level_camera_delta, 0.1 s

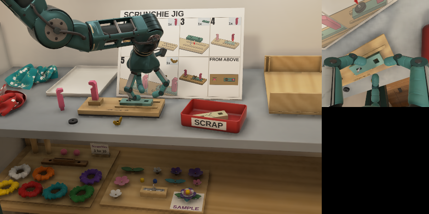R -79 491 1108, -3 100 1, 34 2 -94, 45, tips 0 -31 137, 26 15 136, -27 16 137. Camera 541, -3 43 90, 100 6 0

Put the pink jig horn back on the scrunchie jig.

R498492500500498500495t500503500i498499499m503499499
